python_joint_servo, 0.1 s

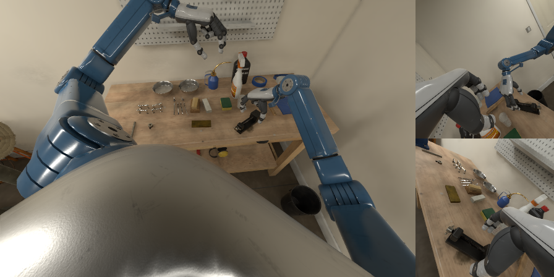R joints 52 0 -50 78 55 -78 -23, 728 220 966, -1 0 -100, 21 98 0, 100, tips 21 5 177, 34 124 178, 9 128 178, -14 57 94, -30 56 85. L joints 28 71 -2 101 116 -71 -39, 665 466 1257, 23 -33 -91, -53 75 -41, 54, tips 21 -28 177, 34 -104 178, 9 -104 178, -14 -57 94, -30 -55 84. Torso joints 455. Camera 115 50 1558, 45 36 -82, 62 -78 0
right.servo_j([0.906, -0.005, -0.864, 1.354, 0.957, -1.355, -0.409])
right.gripper.move(0.100)
right.move_thumb(0.021, 0.005, 0.177)
right.move_index(0.034, 0.124, 0.178)
right.move_middle(0.009, 0.128, 0.178)
right.move_ring(-0.014, 0.057, 0.094)
right.move_little(-0.030, 0.056, 0.085)
left.servo_j([0.484, 1.243, -0.035, 1.758, 2.018, -1.231, -0.682])
left.gripper.move(0.054)
left.move_thumb(0.021, -0.028, 0.177)
left.move_index(0.034, -0.104, 0.178)
left.move_middle(0.009, -0.104, 0.178)
left.move_ring(-0.014, -0.057, 0.094)
left.move_little(-0.030, -0.055, 0.084)
torso.move(0.455)

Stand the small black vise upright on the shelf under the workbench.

right.servo_j([0.892, -0.003, -0.869, 1.343, 0.951, -1.334, -0.423])
right.gripper.move(0.082)
right.move_thumb(0.021, 0.015, 0.177)
right.move_index(0.034, 0.114, 0.178)
right.move_middle(0.009, 0.117, 0.178)
left.gripper.move(0.055)
left.move_thumb(0.021, -0.029, 0.177)
left.move_ring(-0.014, -0.057, 0.093)
left.move_little(-0.031, -0.056, 0.084)
